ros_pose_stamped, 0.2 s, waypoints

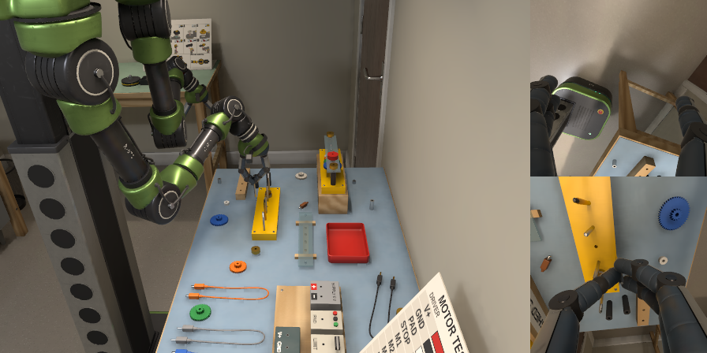R 338 194 125, -5 3 -100, -100 -3 5, 0, tips 0 -6 145, 12 4 145, -12 9 146. L 80 642 115, -1 -1 -100, 94 33 -1, 126, tips 0 75 145, 12 -74 147, -12 -74 147. Base. Camera 499 -1005 851, -9 85 -51, 100 7 -5
right_pose: {position: {x: 0.3378, y: 0.1941, z: 0.1251}, orientation: {x: 0.715, y: -0.698, z: -0.030, w: 0.007}}
right_gripper: {position: 0.0000}
right_thumb: {thumb_x: 0.0000, thumb_y: -0.0057, thumb_z: 0.1446}
right_index: {index_x: 0.0115, index_y: 0.0038, index_z: 0.1452}
right_middle: {middle_x: -0.0115, middle_y: 0.0091, middle_z: 0.1461}
left_pose: {position: {x: 0.0801, y: 0.6416, z: 0.1150}, orientation: {x: -0.577, y: -0.817, z: 0.004, w: 0.001}}
left_gripper: {position: 0.1261}
left_thumb: {thumb_x: 0.0000, thumb_y: 0.0752, thumb_z: 0.1454}
left_index: {index_x: 0.0115, index_y: -0.0741, index_z: 0.1465}
left_middle: {middle_x: -0.0115, middle_y: -0.0741, middle_z: 0.1465}
base: {forward: 0.0000, left: 0.0000, turn_left: 0.000}

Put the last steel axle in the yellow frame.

right_pose: {position: {x: 0.3646, y: 0.1831, z: 0.1163}, orientation: {x: 0.706, y: -0.707, z: -0.030, w: 0.007}}
right_gripper: {position: 0.0001}
right_thumb: {thumb_x: 0.0000, thumb_y: -0.0002, thumb_z: 0.1421}
right_index: {index_x: 0.0115, index_y: 0.0021, index_z: 0.1446}
right_middle: {middle_x: -0.0115, middle_y: 0.0023, middle_z: 0.1433}
left_pose: {position: {x: 0.0804, y: 0.6417, z: 0.1149}, orientation: {x: -0.577, y: -0.817, z: 0.003, w: 0.001}}
